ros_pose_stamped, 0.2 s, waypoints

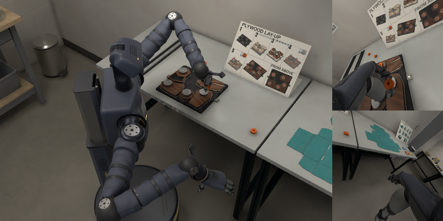R 382 -420 155, 0 0 -100, 100 0 0, 96, tips 15 -12 123, 21 106 124, 4 106 125, -13 107 122, -28 104 102. L 460 220 113, 0 -1 -100, -39 -92 1, 24, tips 15 -25 124, 24 -64 126, 6 -65 125, -10 -43 56, -22 -42 51. Base. Camera 182 -1124 1351, 3 69 -72, 100 -8 -4
right_pose: {position: {x: 0.3815, y: -0.4195, z: 0.1549}, orientation: {x: -0.707, y: -0.707, z: 0.000, w: 0.000}}
right_gripper: {position: 0.0960}
right_thumb: {thumb_x: 0.0149, thumb_y: -0.0121, thumb_z: 0.1231}
right_index: {index_x: 0.0211, index_y: 0.1057, index_z: 0.1242}
right_middle: {middle_x: 0.0040, middle_y: 0.1063, middle_z: 0.1253}
right_ring: {ring_x: -0.0125, ring_y: 0.1067, ring_z: 0.1216}
right_little: {little_x: -0.0281, little_y: 0.1044, little_z: 0.1022}
left_pose: {position: {x: 0.4602, y: 0.2202, z: 0.1129}, orientation: {x: 0.980, y: -0.197, z: 0.003, w: 0.004}}
left_gripper: {position: 0.0243}
left_thumb: {thumb_x: 0.0148, thumb_y: -0.0252, thumb_z: 0.1242}
left_index: {index_x: 0.0242, index_y: -0.0637, index_z: 0.1261}
left_middle: {middle_x: 0.0064, middle_y: -0.0652, middle_z: 0.1249}
left_ring: {ring_x: -0.0101, ring_y: -0.0433, ring_z: 0.0558}
left_little: {little_x: -0.0221, little_y: -0.0423, little_z: 0.0508}
base: {forward: 0.0000, left: 0.0000, turn_left: 0.000}

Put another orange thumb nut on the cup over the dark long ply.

right_pose: {position: {x: 0.3815, y: -0.4191, z: 0.1551}, orientation: {x: -0.707, y: -0.707, z: 0.000, w: 0.000}}
right_thumb: {thumb_x: 0.0149, thumb_y: -0.0120, thumb_z: 0.1231}
right_index: {index_x: 0.0211, index_y: 0.1056, index_z: 0.1242}
right_ring: {ring_x: -0.0126, ring_y: 0.1067, ring_z: 0.1216}
left_pose: {position: {x: 0.4538, y: 0.2441, z: 0.1078}, orientation: {x: 1.000, y: -0.024, z: -0.001, w: 0.000}}
left_gripper: {position: 0.0094}
left_thumb: {thumb_x: 0.0168, thumb_y: -0.0435, thumb_z: 0.1194}
left_index: {index_x: 0.0223, index_y: -0.0528, index_z: 0.1230}
left_middle: {middle_x: 0.0060, middle_y: -0.0582, middle_z: 0.1220}
left_ring: {ring_x: -0.0102, ring_y: -0.0435, ring_z: 0.0556}
left_little: {little_x: -0.0217, little_y: -0.0423, little_z: 0.0507}
base: {forward: -0.0001, left: 0.0000, turn_left: 0.000}
